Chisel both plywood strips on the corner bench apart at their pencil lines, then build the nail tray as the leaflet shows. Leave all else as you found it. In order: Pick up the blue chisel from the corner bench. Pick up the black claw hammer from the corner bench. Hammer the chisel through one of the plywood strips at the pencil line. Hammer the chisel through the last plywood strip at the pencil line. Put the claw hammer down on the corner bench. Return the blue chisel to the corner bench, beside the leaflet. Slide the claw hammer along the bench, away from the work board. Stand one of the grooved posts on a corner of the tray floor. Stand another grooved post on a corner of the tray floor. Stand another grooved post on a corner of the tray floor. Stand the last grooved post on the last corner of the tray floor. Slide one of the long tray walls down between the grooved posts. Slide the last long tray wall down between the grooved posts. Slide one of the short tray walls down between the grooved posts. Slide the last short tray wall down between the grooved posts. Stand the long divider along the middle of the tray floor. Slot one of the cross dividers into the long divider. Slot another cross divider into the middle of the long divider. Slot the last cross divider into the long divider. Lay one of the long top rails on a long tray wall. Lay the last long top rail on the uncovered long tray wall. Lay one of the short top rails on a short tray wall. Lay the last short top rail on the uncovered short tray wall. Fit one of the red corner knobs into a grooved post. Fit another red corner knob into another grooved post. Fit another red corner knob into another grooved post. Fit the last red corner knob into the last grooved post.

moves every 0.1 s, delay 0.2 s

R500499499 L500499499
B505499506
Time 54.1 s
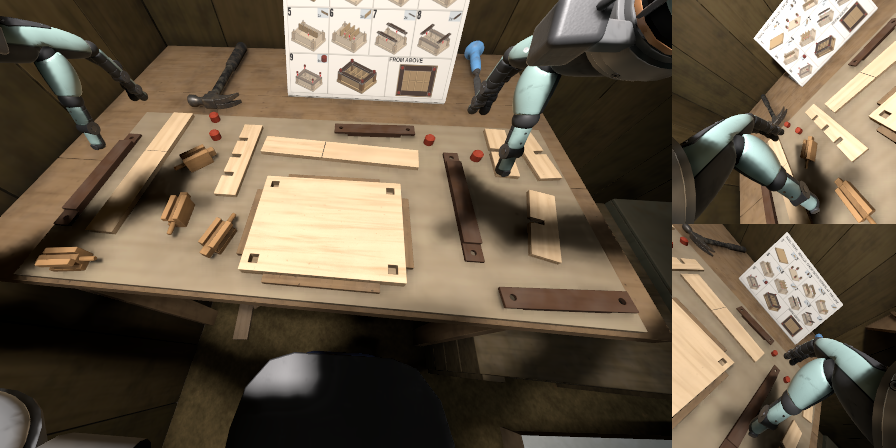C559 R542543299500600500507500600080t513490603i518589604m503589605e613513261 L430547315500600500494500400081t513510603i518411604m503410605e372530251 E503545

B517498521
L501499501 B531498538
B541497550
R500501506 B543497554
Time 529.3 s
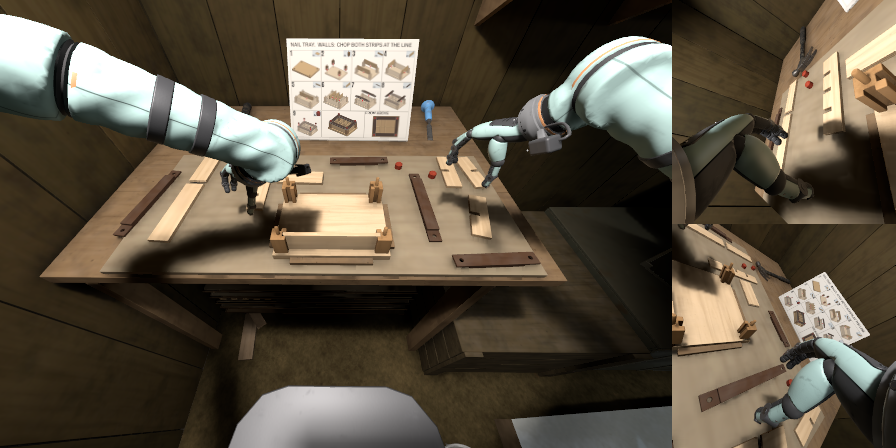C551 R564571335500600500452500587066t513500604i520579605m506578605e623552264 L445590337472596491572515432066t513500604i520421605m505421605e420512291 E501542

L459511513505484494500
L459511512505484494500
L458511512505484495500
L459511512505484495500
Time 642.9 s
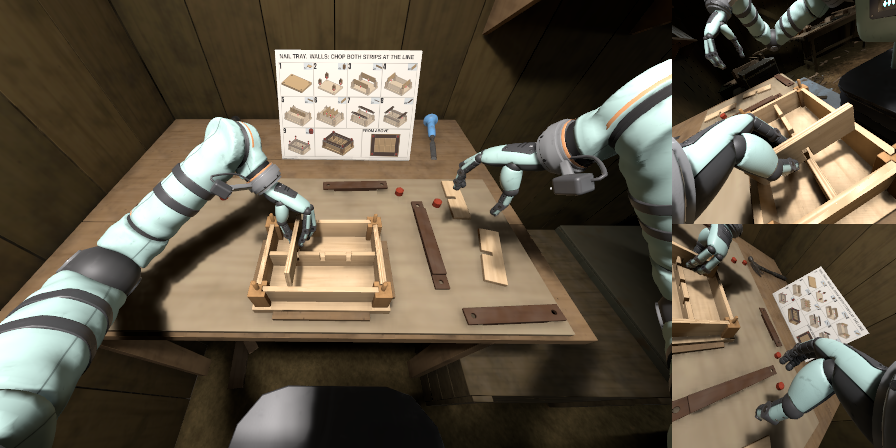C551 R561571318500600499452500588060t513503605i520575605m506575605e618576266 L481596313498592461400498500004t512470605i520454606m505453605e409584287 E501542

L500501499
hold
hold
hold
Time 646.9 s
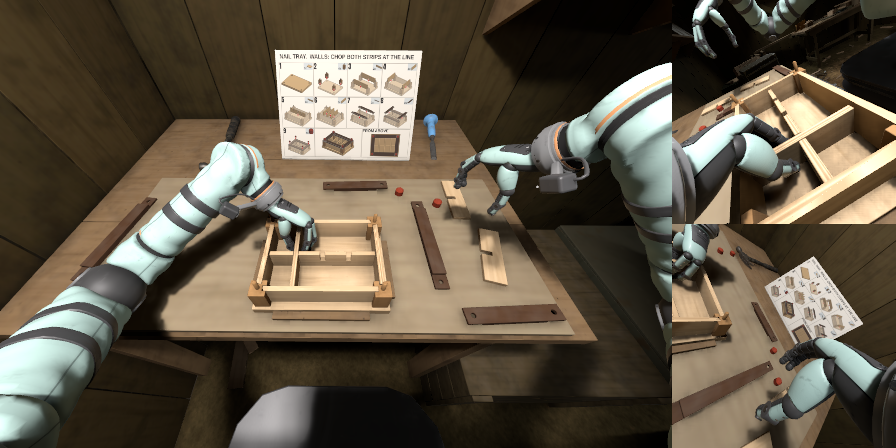C551 R563574321500600500465500594060t513503605i520575605m506575605e618575266 L481605313500593463400499499007t512472605i520452606m505452606e409590284 E501542

R505508512500518500500e497500504 L500481499t500505500i499493500m500494500
R505507512501518500500 L498473499i500494500
R505507512501518500500 L495469499501499500500t501502500
R505508512501518500500 L490469499502497500500i501499500
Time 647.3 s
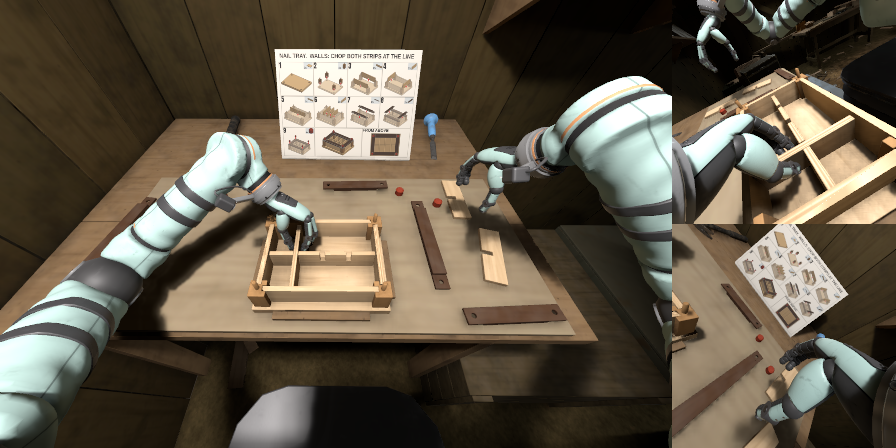C551 R566578328499600500496500600060t513503605i520575605m506575605e617575267 L480596313500593464400499498018t512476605i519446606m505446606e408585286 E501542

R505508512500518500500 L479473500504494501500t501499499i500500499
R505508512500518499500e494498508 L468478502506490502500
R505508511501518499500e493499508 L461481503507487502500m501500500e471491483
R505507511501518500500e493498509 L457482503508486502500e470492479
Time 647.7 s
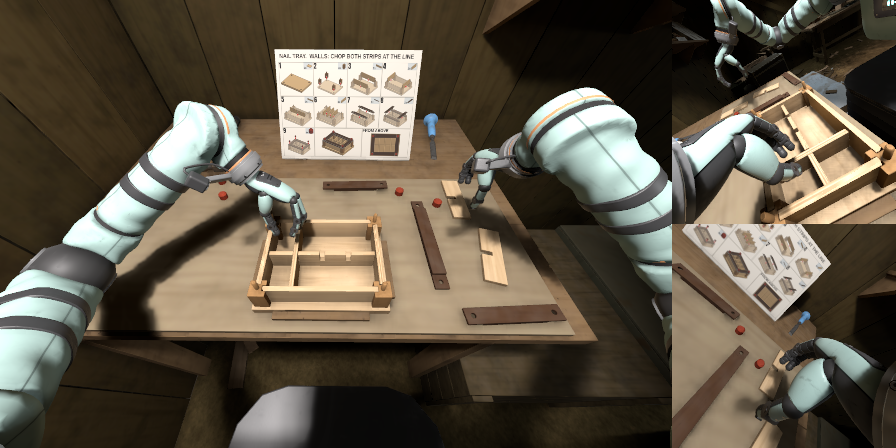C551 R568583334500600500523500597060t513503605i520575605m506575605e616573269 L470586315502596471401498486017t513475604i520446605m505445606e399578284 E501542

R506508512500518500500 L456483503509486503500e470490477
R505507512500518500500 L457483503509486503500e472488476
R505508512501518500500 L458484503509486503500e474489475
R506508512501518499500 L458484503508486503500e478490476
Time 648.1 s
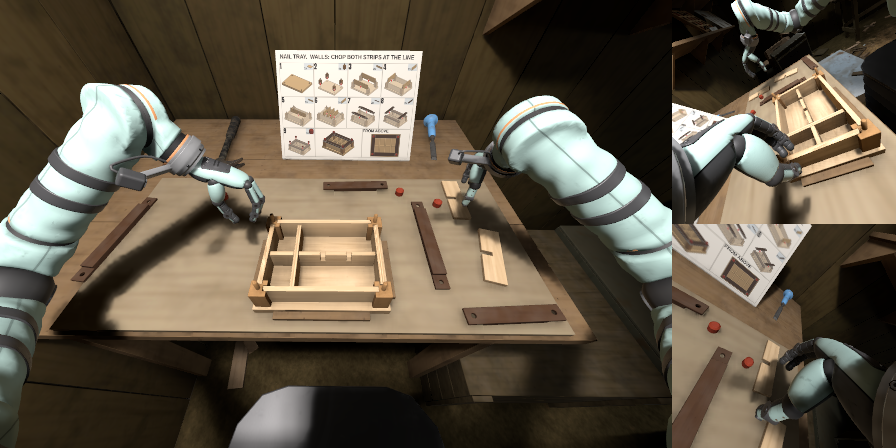C551 R571587339499600500549501587060t513503605i520575605m506575605e613571273 L451579317503599485407498464017t513475604i520446605m506445606e386574274 E501542

R506508512500518499500 L460484503508487503500e481491477
R506507512500517500500 L464486502508488503500e485492479
R506508512501517500500 L473490501505491503500e490495485
R506508512501518500500e490491511 L484493500503495502500
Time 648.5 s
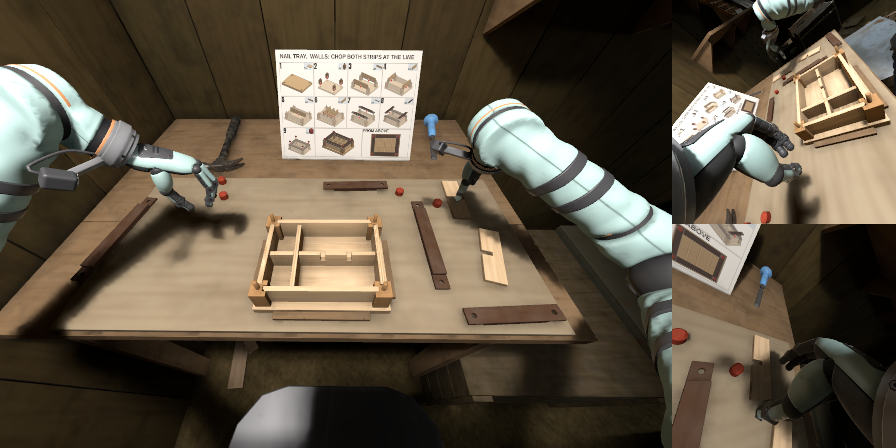C551 R574590345500600500569500573060t513503605i520575605m506575605e610569278 L436573319502600497414500449017t513475604i520446605m506445606e377570263 E501542

R506508512500518500500e491486512 L493496500
R506508512500518500500e490485512
R506508512501518500500e488485513
R506507511501518500500e487486512 L501498499
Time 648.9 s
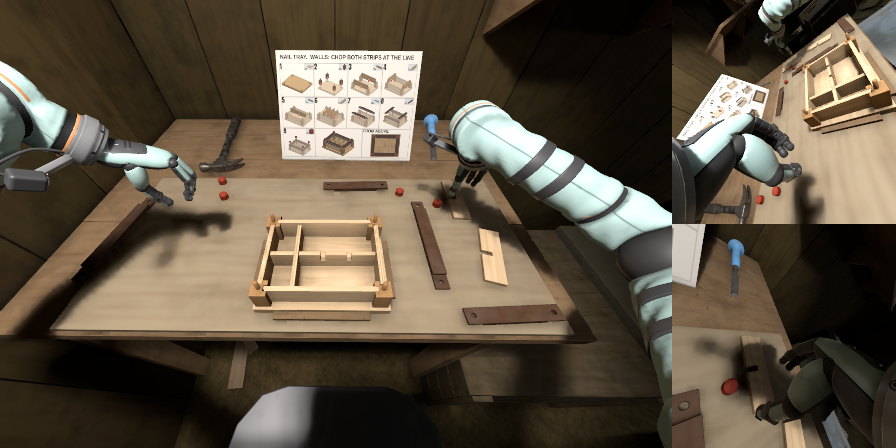C551 R576595350500600499586500551060t513503605i520575605m506575605e606563283 L431572320500600499417500445017t513475604i520446605m506445606e375569260 E501542

R506507511501518500500e485488513
R506507511500518500500e483489513
R506508512500517500500e480492513
R506507512501517500500e479496512
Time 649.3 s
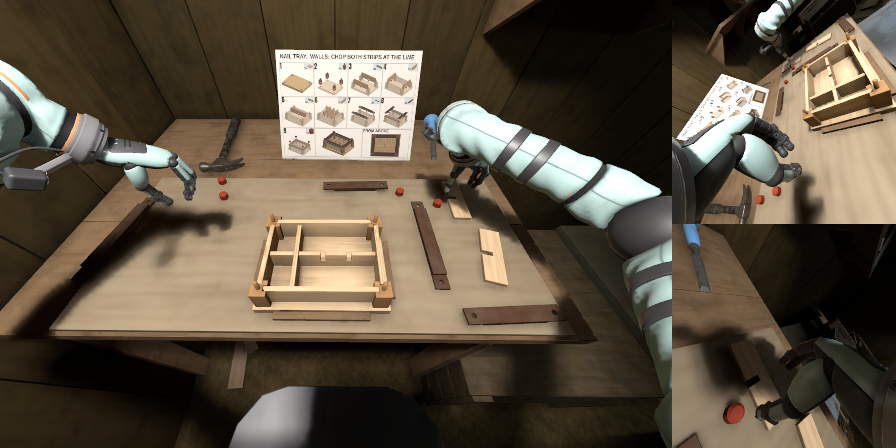C551 R579599357500600500598500522060t513503605i520575605m506575605e600557289 L431572320500600499417500445017t513475604i520446605m506445606e375569260 E501542

R506507511501517500500e477497512
R506507510501516500500e476497512
R504504507501511500500e481498509
R502502503501507500500
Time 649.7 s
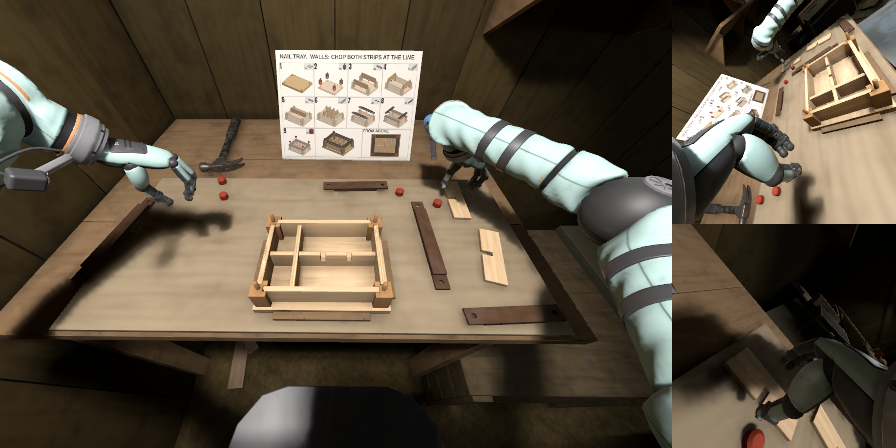C551 R582604362500600500600500497060t513503605i520575605m506575605e590555294 L431572320500600499417500445017t513475604i520446605m506445606e375569260 E501542

hold
R501499499
R501499498500500500500
hold
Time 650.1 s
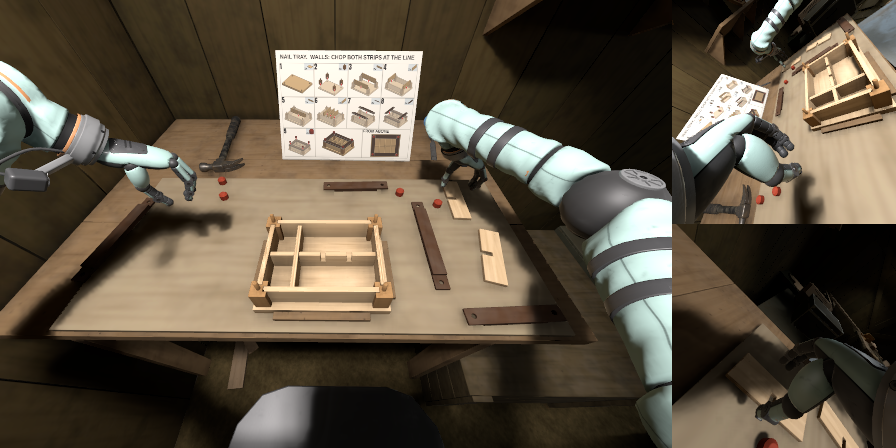C551 R582604363500600501600500493060t513503605i520575605m506575605e588555295 L431572320500600499417500445017t513475604i520446605m506445606e375569260 E501542

hold
R500498499
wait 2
L502498498
hold
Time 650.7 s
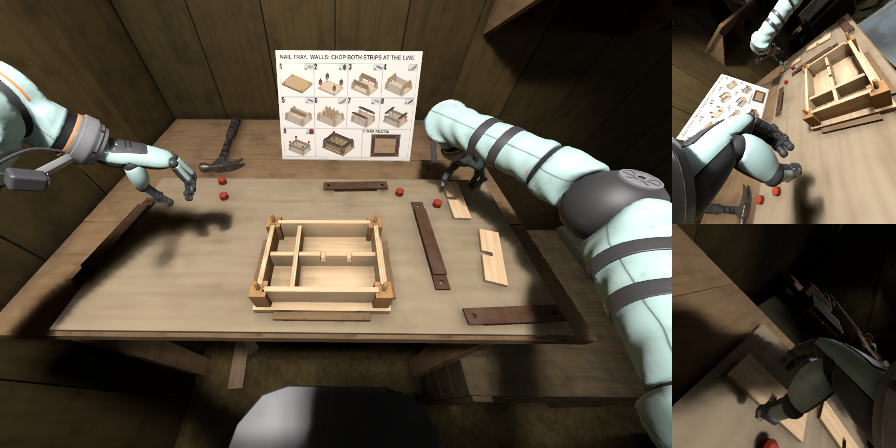C551 R582604363500600500600500493060t513503605i520575605m506575605e587555295 L431572320500600499417500445017t513475604i520446605m506445606e375569260 E501542

hold
hold
R502508498
R503516497
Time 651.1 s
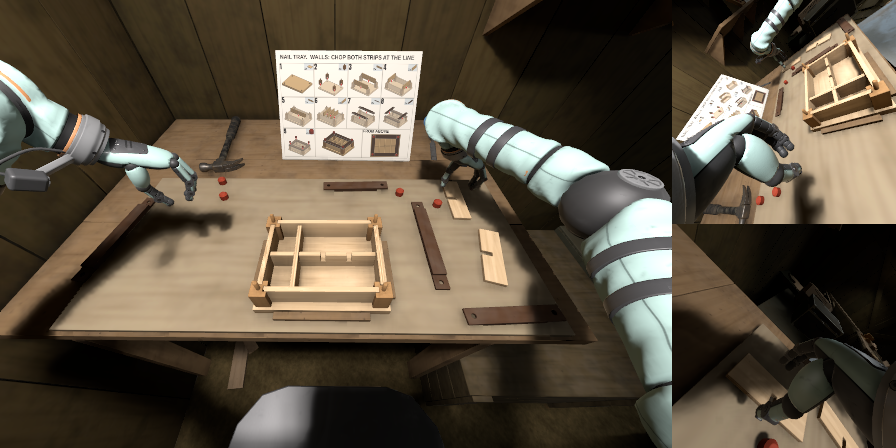C551 R582604363500600500600500493060t513503605i520575605m506575605e587555295 L432572319500600499417500445017t513475604i520446605m506445606e375569260 E501542

R502516497499500500500
R501511498
R501506498
hold
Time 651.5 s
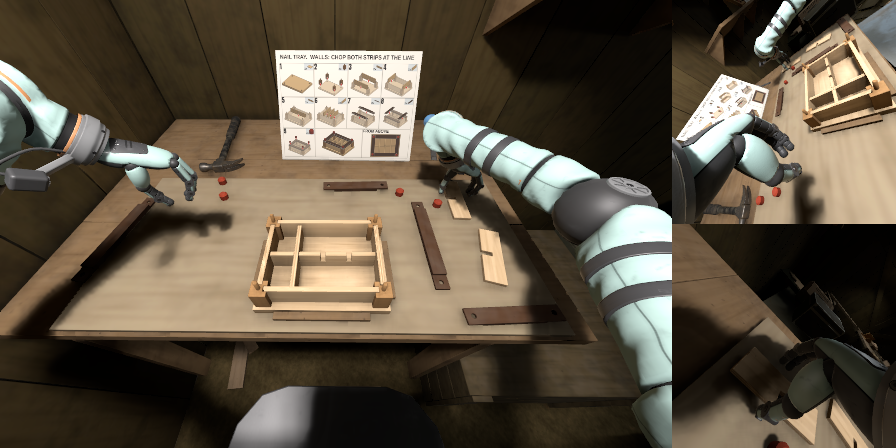C551 R583611363500600499600500493060t513503605i520575605m506575605e587559295 L432572319500600499417500445017t513475604i520446605m506445606e375569260 E501542

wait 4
Rt500505500i500495500m500495500
R500498499
Rt500505500i500495500
Rt499505500i500495500m500495500
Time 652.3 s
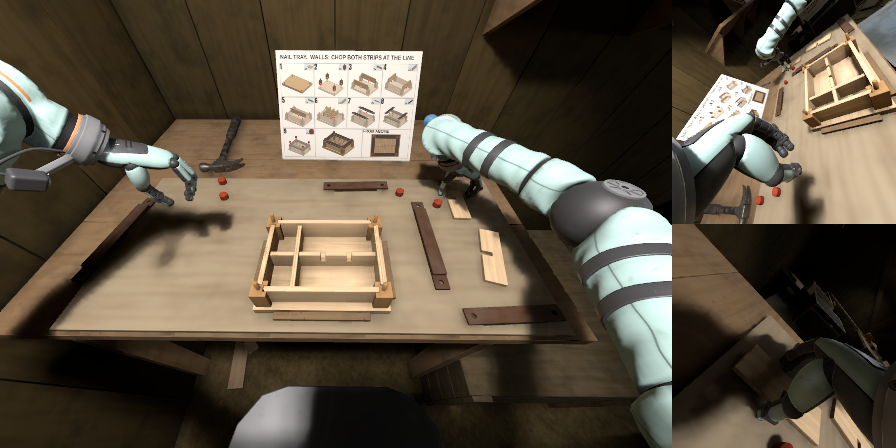C551 R583612363500600499600500493056t513505605i520573605m506574605e587559295 L432572320500600499417500445017t513475604i520446605m506445606e375569261 E501542

Ri500495500m500495500
Rt500504500i500495500m500495500
Rt500504500i500495500m500495500
Rt500504500i500495500m500495500
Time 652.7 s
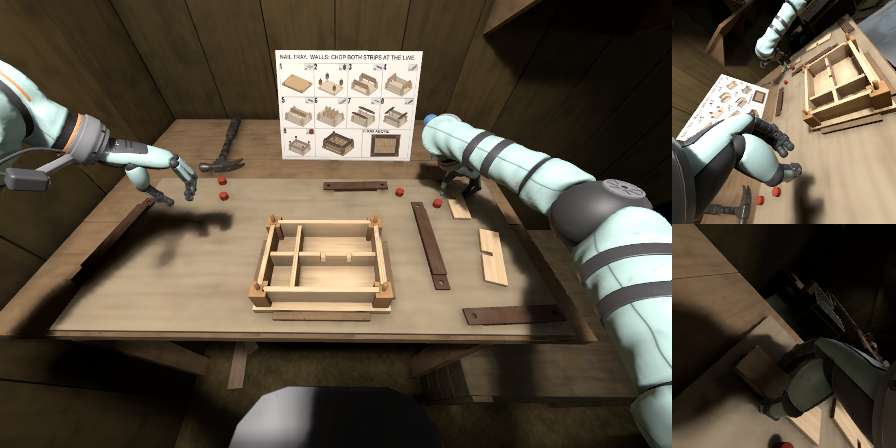C551 R583612363500600499600500493044t513510605i520566605m506567605e587559295 L432572319500600499417500445017t513475604i520446605m506445606e375569260 E501542

Rt500499500i501500500m500495500
Rt501508499i500497499m500497499
Rt501519497i499493499m499494498
Rt502527494i499488498m499491497
Rm499490497
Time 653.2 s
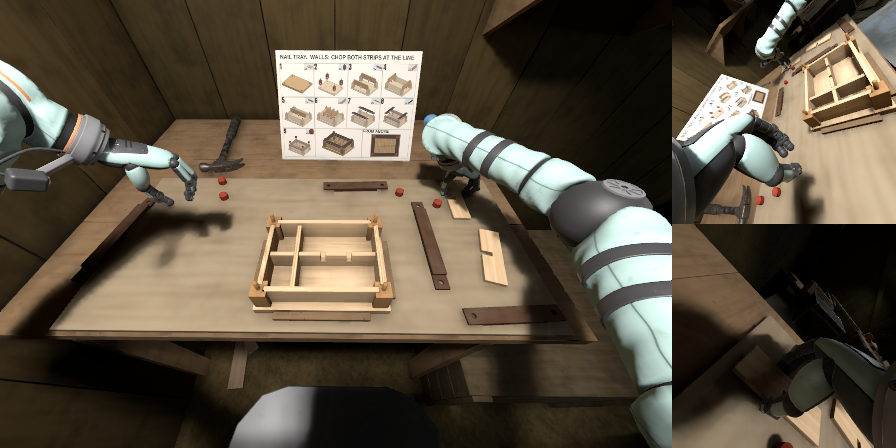C551 R583612363500600499600500493041t513511605i520564605m506564605e587559295 L432572319500600499417500445017t513475604i520446605m506445606e375569260 E501542

Rt502525494i499486497m500487496
hold
R501499498
Rm499488497
